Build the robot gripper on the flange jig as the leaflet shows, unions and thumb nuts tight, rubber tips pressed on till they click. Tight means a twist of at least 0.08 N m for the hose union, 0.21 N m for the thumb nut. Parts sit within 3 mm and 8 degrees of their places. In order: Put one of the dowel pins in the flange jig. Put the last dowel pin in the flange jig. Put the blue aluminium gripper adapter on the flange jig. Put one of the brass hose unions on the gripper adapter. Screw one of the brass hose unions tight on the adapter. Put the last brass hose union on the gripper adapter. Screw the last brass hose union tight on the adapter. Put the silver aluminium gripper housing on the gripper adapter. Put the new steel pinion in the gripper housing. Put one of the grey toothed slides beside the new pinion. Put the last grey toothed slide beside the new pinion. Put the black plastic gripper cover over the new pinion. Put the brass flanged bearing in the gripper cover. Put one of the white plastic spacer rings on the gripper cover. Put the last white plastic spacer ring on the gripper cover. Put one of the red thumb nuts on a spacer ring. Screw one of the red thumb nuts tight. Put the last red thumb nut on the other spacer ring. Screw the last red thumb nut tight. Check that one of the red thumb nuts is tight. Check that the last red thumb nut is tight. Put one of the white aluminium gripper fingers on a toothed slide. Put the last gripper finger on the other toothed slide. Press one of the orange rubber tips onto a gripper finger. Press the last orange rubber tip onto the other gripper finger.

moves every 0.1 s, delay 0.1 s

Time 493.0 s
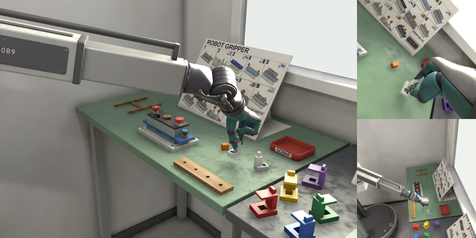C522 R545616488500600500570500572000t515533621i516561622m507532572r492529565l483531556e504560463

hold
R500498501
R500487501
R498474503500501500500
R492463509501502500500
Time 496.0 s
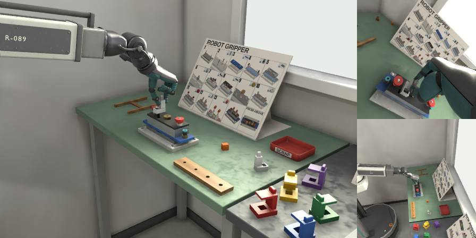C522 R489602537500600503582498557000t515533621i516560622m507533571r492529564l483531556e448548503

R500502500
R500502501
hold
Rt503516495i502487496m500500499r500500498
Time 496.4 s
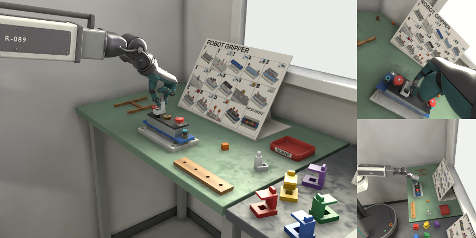C522 R489602538500600503582498557000t515534621i516559622m507533571r492529564l483531556e448548504

hold
Ri502486496
R501501500
R501503500
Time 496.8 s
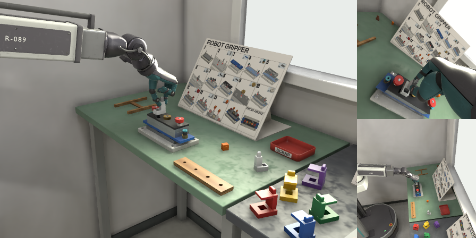C522 R489602537500600503582498557000t516535622i516559622m507533570r492528563l483531556e448548504

R500506500
R500506501
R501505501
hold
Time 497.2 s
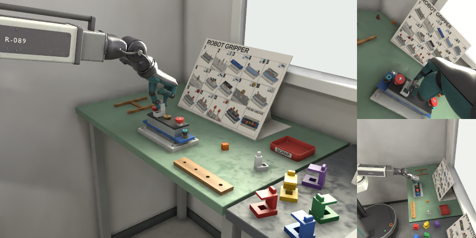C522 R489605537500600503582498557000t516533622i516559622m507533570r492528563l483531556e448550504

hold
hold
Rt501509497i501493498r500500499
Rt500500501i500499500r500501500
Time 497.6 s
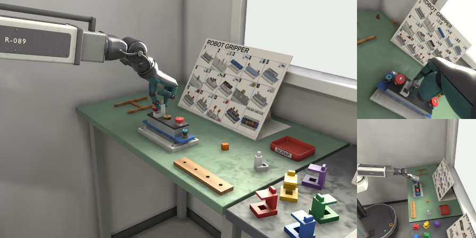C522 R489605537500600503582498557000t516532622i516560622m507533570r492528563l483531556e449550504

Rt500499500i500501500r499500500
Rr500500499
Rt500500499i500501500r500500499
Rt500500499i500501500m500500501r500500501l500500501
Rt500496500i499505501m500500502l500500502
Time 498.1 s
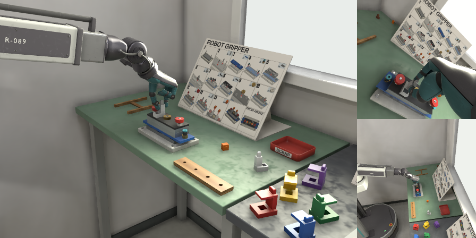C522 R489605537500600503582498557002t516530623i516562622m507533570r492529564l483531556e449550504

Rt500493500i499509501m500500506r500499505l500500507
Rt499495500m500500508r499501509l500500505
Ri500504500m500502510l500500506
Rm500502506
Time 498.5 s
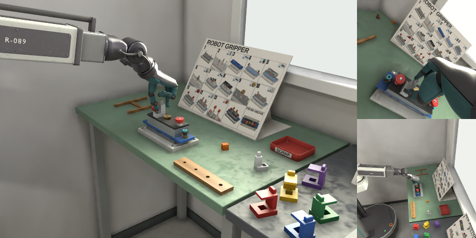C522 R489605537500600503582498557012t515524622i515570623m507533579r492529572l483531562e449550504

Rt500501500m499503505r500502505l500501508
R500497501m499501503r500501503l500500502
R500491500m500501503r500501503l500501502
R501485500m500501503l500501502
